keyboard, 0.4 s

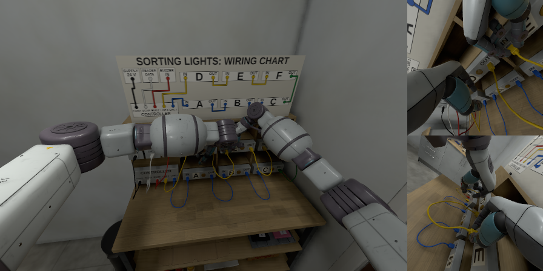R 125 455 669, -7 99 13, -100 -7 0, 2, tips 21 41 153, 25 72 155, 9 56 79. L -19 453 596, -39 92 -1, 27 10 -96, 15, tips 22 -33 153, 23 -83 155, 8 -54 93. Base. Head 0 29. Camera 695, 0 48 88, 100 0 0

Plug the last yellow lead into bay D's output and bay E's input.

R> w3 x2
